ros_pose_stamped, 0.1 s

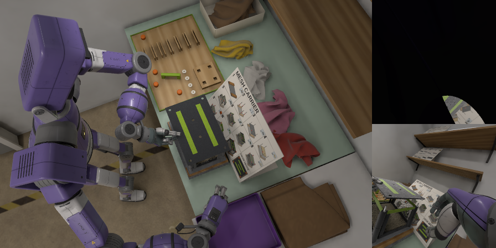R 516 -261 235, 14 53 -84, 60 63 50, 34, tips 15 23 124, 24 71 125, 6 71 125, -10 40 66. L 396 -6 214, 100 -9 0, -1 -4 100, 0, tips 16 -38 123, 24 -52 125, 6 -51 125, -10 -43 56. Base. Camera 454 -413 1414, -2 35 -94, 100 -8 -5
right_pose: {position: {x: 0.5164, y: -0.2605, z: 0.2350}, orientation: {x: -0.324, y: -0.902, z: -0.285, w: 0.024}}
right_gripper: {position: 0.0336}
right_thumb: {thumb_x: 0.0152, thumb_y: 0.0226, thumb_z: 0.1240}
right_index: {index_x: 0.0236, index_y: 0.0710, index_z: 0.1253}
right_middle: {middle_x: 0.0061, middle_y: 0.0713, middle_z: 0.1253}
right_ring: {ring_x: -0.0101, ring_y: 0.0403, ring_z: 0.0659}
left_pose: {position: {x: 0.3961, y: -0.0064, z: 0.2145}, orientation: {x: 0.530, y: 0.467, z: 0.487, w: 0.513}}
left_gripper: {position: 0.0000}
left_thumb: {thumb_x: 0.0156, thumb_y: -0.0381, thumb_z: 0.1233}
left_index: {index_x: 0.0239, index_y: -0.0521, index_z: 0.1246}
left_middle: {middle_x: 0.0060, middle_y: -0.0509, middle_z: 0.1247}
left_ring: {ring_x: -0.0099, ring_y: -0.0429, ring_z: 0.0559}
base: {forward: 0.0000, left: 0.0000, turn_left: 0.000}

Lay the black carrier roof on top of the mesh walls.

right_pose: {position: {x: 0.5164, y: -0.2604, z: 0.2351}, orientation: {x: -0.324, y: -0.902, z: -0.285, w: 0.024}}
right_gripper: {position: 0.0337}
right_thumb: {thumb_x: 0.0153, thumb_y: 0.0217, thumb_z: 0.1242}
right_index: {index_x: 0.0237, index_y: 0.0707, index_z: 0.1253}
right_middle: {middle_x: 0.0063, middle_y: 0.0709, middle_z: 0.1253}
right_ring: {ring_x: -0.0101, ring_y: 0.0400, ring_z: 0.0662}
left_pose: {position: {x: 0.3967, y: -0.0054, z: 0.2052}, orientation: {x: 0.542, y: 0.474, z: 0.480, w: 0.501}}
left_gripper: {position: 0.0004}
left_thumb: {thumb_x: 0.0196, thumb_y: -0.0773, thumb_z: 0.1002}
left_index: {index_x: 0.0183, index_y: -0.0333, index_z: 0.1149}
left_middle: {middle_x: 0.0041, middle_y: -0.0306, middle_z: 0.1111}
left_ring: {ring_x: -0.0098, ring_y: -0.0426, ring_z: 0.0562}
base: {forward: -0.0002, left: -0.0001, turn_left: 0.000}
